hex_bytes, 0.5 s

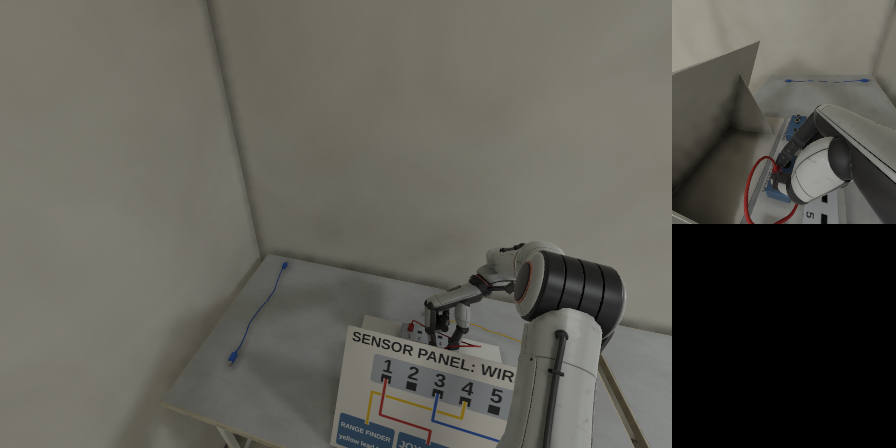R 285 718 423, -17 77 -62, -96 2 29, 3, tips 21 48 177, 23 79 179, 9 64 89, -14 61 79, -31 59 72. Base. Camera 815, 0 58 81, 100 0 0

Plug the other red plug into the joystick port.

7CA7E88247E784183AFFF7FD7CA8137EF8368188017FE80E80080080080680080D800800800
